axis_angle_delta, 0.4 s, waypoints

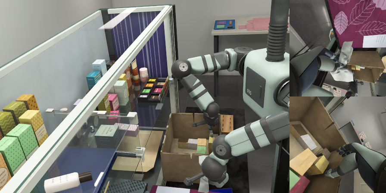R 216 -239 186, -13 -8 -99, -37 -92 13, 69, tips 12 -1 104, 17 80 105, 3 80 105, -11 80 102. L 415 225 358, 4 -93 -36, 55 -28 79, 0, tips 12 -34 104, 18 -43 106, 3 -40 106, -10 -38 102. Base. Camera 702 966 1093, -11 -88 -46, -98 19 -11

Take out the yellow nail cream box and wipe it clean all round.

right position: -0.5 -0.7 -10.1; rotation: -0.50 -0.06 -0.86 2.6; gripper: 6.8; thumb: 0.0 0.1 0.0; index: 0.0 -0.1 0.0; middle: 0.0 -0.1 0.0; ring: 0.0 -0.1 0.0
left position: 0.0 0.0 0.0; rotation: -0.39 0.92 -0.01 0.1; thumb: 0.6 -3.4 -2.1; index: -0.3 2.2 -1.2; middle: 0.1 1.3 -0.8; ring: 0.0 0.0 0.0
base: 0.0 0.0 0.0
